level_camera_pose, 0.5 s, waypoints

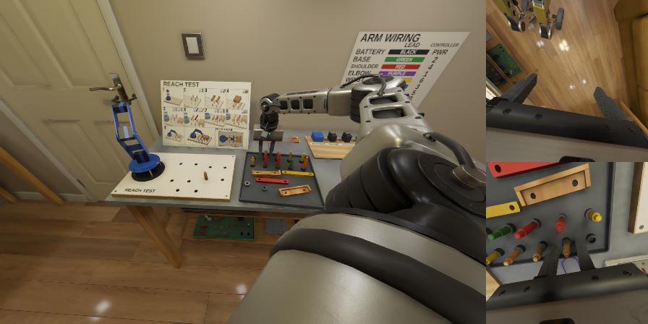R 97 412 555, 0 100 0, -100 0 5, 32. L -364 111 -199, 0 100 0, -67 0 -75, 110. Base. Head -48 40. Camera 454, 0 64 77, 100 0 0
R524603389500600500400500505032 L409528200500600500433500425110 B500500500 E500500

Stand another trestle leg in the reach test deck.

R524604389500600500400500505000
